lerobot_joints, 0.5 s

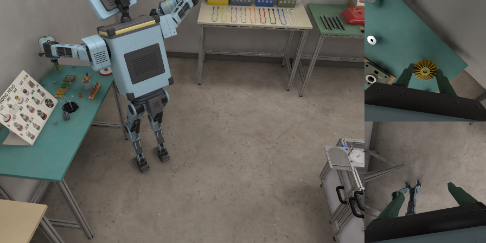R joints -12 117 19 135 98 -64 54, 330 -332 992, -1 1 -100, 0 -100 -1, 110. L joints 102 43 -104 54 -83 73 -93, 598 434 878, 0 0 -100, 97 -24 0, 55. Torso joints 468. Base. Camera -1569 637 2107, 61 -38 -70, -55 -84 -2
{"right_j1.pos": -11.7, "right_j2.pos": 117.1, "right_j3.pos": 19.0, "right_j4.pos": 135.0, "right_j5.pos": 98.3, "right_j6.pos": -63.7, "right_j7.pos": 54.4, "right_grip.pos": 100, "left_j1.pos": 102.5, "left_j2.pos": 42.7, "left_j3.pos": -103.9, "left_j4.pos": 53.6, "left_j5.pos": -83.0, "left_j6.pos": 73.2, "left_j7.pos": -93.2, "left_grip.pos": 50, "t1.pos": 467.8, "forward.pos": 0.0, "left.pos": 0.0, "turn_left.pos": 0.0}

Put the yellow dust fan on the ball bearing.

{"right_j1.pos": -11.6, "right_j2.pos": 117.1, "right_j3.pos": 19.0, "right_j4.pos": 135.0, "right_j5.pos": 98.3, "right_j6.pos": -63.7, "right_j7.pos": 54.5, "right_grip.pos": 100, "left_j1.pos": 111.6, "left_j2.pos": 45.1, "left_j3.pos": -105.3, "left_j4.pos": 58.0, "left_j5.pos": -81.2, "left_j6.pos": 80.4, "left_j7.pos": -91.8, "left_grip.pos": 41, "t1.pos": 467.5, "forward.pos": 0.0, "left.pos": -0.1, "turn_left.pos": 0.0}
